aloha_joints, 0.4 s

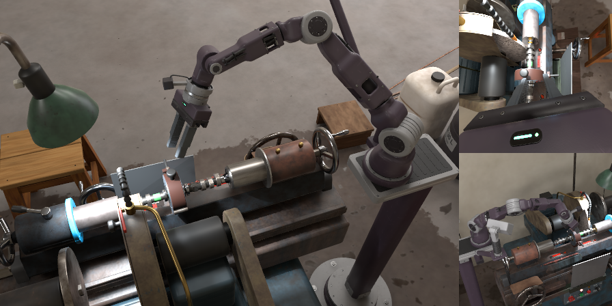R joints 57 50 56 79 -25 45 -18, 628 -209 1037, 45 22 -86, 22 -97 -13, 39. Camera 754 558 1928, -22 -61 -77, -94 33 0
[0.986, 0.871, 0.971, 1.383, -0.435, 0.792, -0.310, 0.35]

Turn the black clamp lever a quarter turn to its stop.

[0.972, 0.873, 0.883, 1.354, -0.412, 0.785, -0.301, 0.26]
